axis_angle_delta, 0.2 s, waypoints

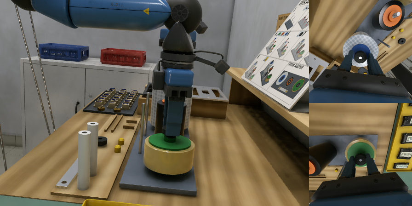R 537 -282 114, 0 1 -100, 17 -99 -1, 33. L 537 -5 189, 1 -1 -100, -87 -50 0, 44. Base. Camera 525 -860 303, -5 97 -24, 99 7 8

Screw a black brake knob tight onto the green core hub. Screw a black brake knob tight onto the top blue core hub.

right position: -0.1 0.0 0.0; rotation: -0.07 0.10 0.99 0.3; gripper: 2.4
left position: -0.1 0.0 0.1
base: 0.0 0.0 0.0
